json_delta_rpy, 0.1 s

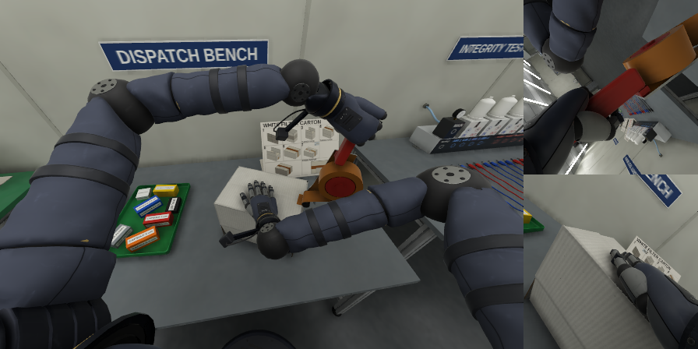R 461 134 925, 35 16 -92, 83 40 39, 30, tips 55 104 74, 27 143 97, 4 153 102, -18 144 98, -39 123 85. L 569 -108 1216, 83 -46 -32, 55 76 35, 0, tips 36 -62 103, 20 -35 73, 6 -34 71, -9 -30 67, -21 -29 64. Base. Head 16 42. Camera 129 20 1414, 72 21 -67, 28 -96 0

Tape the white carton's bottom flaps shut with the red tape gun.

{"right": {"position": {"x": -1.7, "y": 0.6, "z": 4.8}, "grip": 0.15}, "left": {"position": {"x": 0.2, "y": 12.3, "z": 2.3}, "rotation": {"roll": -1.1, "pitch": -0.4, "yaw": 0.1}}}
